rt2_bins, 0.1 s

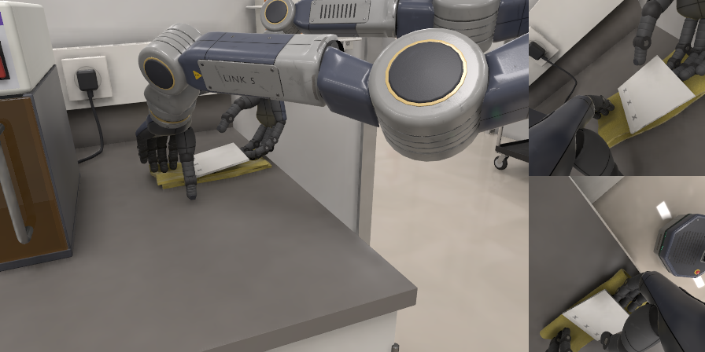R 709 25 49, 40 78 -48, -34 -36 -87, 46, tips 15 17 124, 21 76 126, 4 78 125, -12 77 122, -27 79 109. L 744 148 14, 2 -1 -100, -78 63 -2, 96, tips 15 18 120, 21 -112 120, 4 -112 122, -12 -113 118, -28 -110 98. Camera 333 671 277, 41 -83 -38, -91 -42 -4

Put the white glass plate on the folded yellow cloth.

0 120 120 129 128 128 128 132 128 128 128 128 128 128 128 128 128 128 128 128 128 128 128 128 128 128 128 128 128 0 128 128 128 128 128 128 128 128 128 128 128 128 128 128 128
